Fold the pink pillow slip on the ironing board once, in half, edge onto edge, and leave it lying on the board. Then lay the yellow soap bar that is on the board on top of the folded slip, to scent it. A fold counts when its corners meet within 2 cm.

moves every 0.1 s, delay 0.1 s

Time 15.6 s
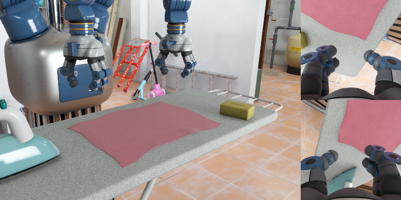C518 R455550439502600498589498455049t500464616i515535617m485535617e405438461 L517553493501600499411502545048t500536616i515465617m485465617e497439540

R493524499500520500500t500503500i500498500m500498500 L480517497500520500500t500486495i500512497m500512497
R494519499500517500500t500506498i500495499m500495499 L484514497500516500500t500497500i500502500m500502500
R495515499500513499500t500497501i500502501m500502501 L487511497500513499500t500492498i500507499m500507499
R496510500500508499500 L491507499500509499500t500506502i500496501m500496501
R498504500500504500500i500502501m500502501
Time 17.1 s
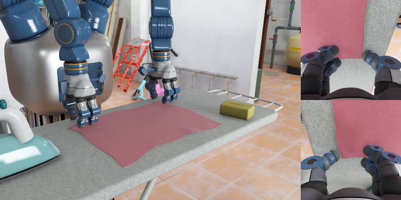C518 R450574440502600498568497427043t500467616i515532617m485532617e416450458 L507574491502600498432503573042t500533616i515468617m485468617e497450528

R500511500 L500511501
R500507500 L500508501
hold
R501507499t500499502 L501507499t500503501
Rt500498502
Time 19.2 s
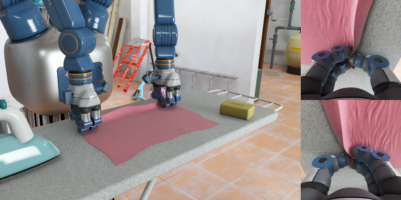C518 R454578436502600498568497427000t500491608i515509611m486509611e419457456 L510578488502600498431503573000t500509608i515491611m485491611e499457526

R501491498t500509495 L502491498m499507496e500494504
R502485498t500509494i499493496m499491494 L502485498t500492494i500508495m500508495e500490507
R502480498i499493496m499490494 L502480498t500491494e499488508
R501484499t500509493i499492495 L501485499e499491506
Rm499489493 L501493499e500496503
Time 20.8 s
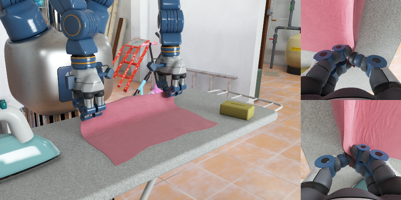C518 R458566430502600498568497427000t500492610i517508613m486510614e414452456 L514567482502600498431503573000t500508610i516493613m485492613e500452530

R524485466i498490493 L523486467501501501500
R526493464501501501500m499487492 L524494465
R525503464t500512491 L524503465
R523511466 L523510467501501500500
R518518473500500500500t500512490i498490493m499487491 L518516475
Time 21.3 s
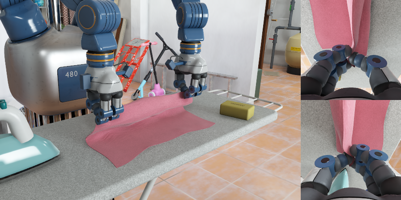C518 R471563411500600500568500426000t500492611i517507613m486509614e418465452 L527563463500600500432501574000t500508610i516493613m485492613e502464525

R512522482 L512521484500500500500
R507520490 L507520491
R503516495 L503516496
R501509498 L501509499
R500503499 L500503500
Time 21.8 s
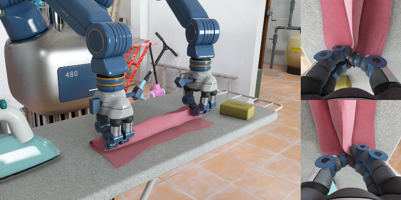C518 R476573404500600500568500426000t500492611i517507613m486509614e425486452 L532573456500600500433500574000t500508610i516493613m485492613e500483518

Li499510493
hold
L500501501
Rt500512491 Lt500489492m500510493
Rt500506496i498496497m499493495 Lt500495497i499504498m500505497
R500499499498500498500t500494503i498507503m499505501 L500500500498500498500t500507503i499493502m500494502
R501498498494500494500t500488505i498512504m499510503 L501498499494500494500t500512505i499488504m500489504
R501497498491500492500t500487505i498512504m500510503 L502497499491500491500t500513505i498487504m501488504
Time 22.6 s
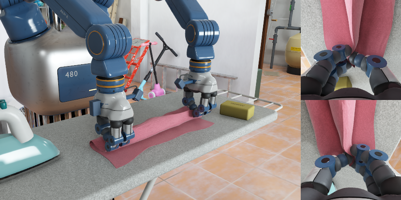C518 R477573404501600499568498426000t500491611i517508614m485510615e424485451 L532573456501600499433502574000t500509611i517492613m484491614e501483518

R500498501491500492500t500487503i499512502m500511502 L500498500490500491500t500512504i499488504m501489503
R502500500493500493500t500494501i499506501m500506501 L500500499492500494500t500507501i500493501m500494501
R505501495496500496500t500493500i500507500m500507500 L505500495t500507500i500493500m500493500
R509500491t500497500i500504500m500504500 L509500490t500503500i500496500m500496500
R512500489t500495500i500506500m500505500 L511500488t500505500i500495500m500494500
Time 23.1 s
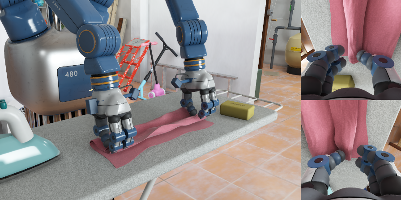C518 R478573402513598485566480428022t500477616i515521617m485521617e421476451 L533573455513598485434520572022t500523616i515478617m485479617e501474520

R512500487m500504500 L512500487i500496500
R511499487t500495500i500505500m500505500 L512500487500500499500t500505500i500496500m500495500
R511499488 L511500487
R511499489498500498500t500498500 L511499488
R510499490496500496500 L510499489499500499500
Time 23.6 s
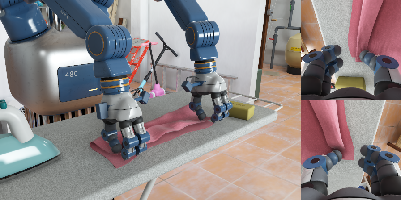C518 R484573395513598485566480428034t500471616i515527617m485527617e425489452 L540573448514598486434520572034t500529616i515473617m485473617e499485517

R510498490494500495500 L509499490496500497500i500499500
R509499490494500495500 L508499491494500496500
R508500491494500495500 L509499492494500495500
R507497493495500496500t500498500i500502500m500502500 L508497493495500496500t500502500i500498500m500498500
R505490495497500497500 L504490494497500498500
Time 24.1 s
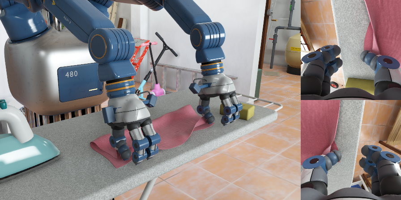C518 R489573390521595476564468430036t500470616i515529617m485529617e427492453 L545573442519596479435528571036t500530616i515472617m485471617e498492515

R500483500500500500500t500495500i500504500m500505500 L500483499500500501500t500504500i500495500m500495500
R492479508505500505500t500492500i500507500m500507500 L492479508505500505500t500507500i500492500m500493500
R487478514508500508500 L487478514509500507500
R486478515510500509500 L486478515510500508500
R487480514510500508500t500498500 L487480514509500508500
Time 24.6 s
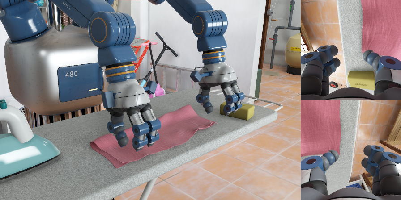C518 R488564391517596480565473429048t500463616i515534617m485534617e426485453 L543564444514598483434522572048t500536616i515465617m485466617e498486516

R489484512508500507500 L489484512508500507500
R493489508505500505500m500501500 L492488509506500505500
R497494504503500503500 L496494505
hold
R499500501
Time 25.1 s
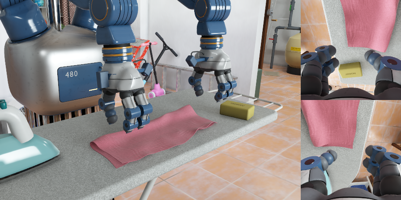C518 R483557396507599492567490427052t500462616i515536617m485537617e427483453 L539557449504600495433506574052t500538616i515463617m485464617e498482516

hold
hold
R505500497497500497500
R510502493494500494500
R513505492492500492500
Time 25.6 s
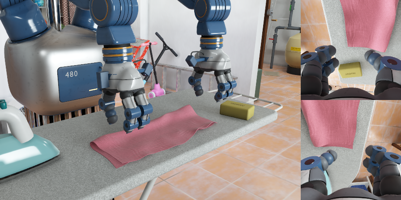C518 R484557396508599491567488427052t500462616i515536617m485537617e426482453 L539557449504600495433506574052t500538616i515463617m485463617e498482516

R513510491491500492500
R510518493492500494500
R506525496495500496500
R503525498
R501521499
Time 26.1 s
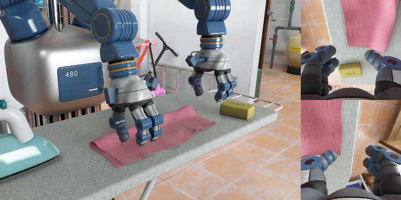C518 R490565392519596478565471430052t500462616i515536617m485537617e427484453 L539557449504600495433506574052t500538616i515463617m485463617e498482516

R500516501500500499500 L499499500
R499510501
R499505500
R499501499
R497500497499500500500
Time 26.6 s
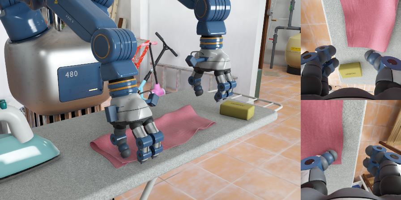C518 R490573392521595477564469430052t500462616i515536617m485537617e427491453 L539557449504600495433506574052t500538616i515463617m485463617e498482516

R494500494
R492500493
R493500493
hold
R499499499
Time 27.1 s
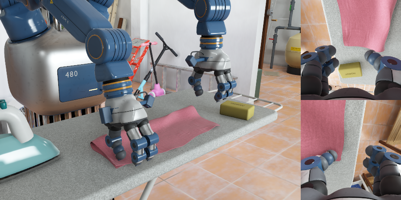C518 R487573389520595477564469430052t500462616i515536617m485537617e426491452 L539557449504600495433506574052t500538616i515463617m485463617e498482516

R500494500t500499500
R500487500
R500476500
R500467501
R500467501
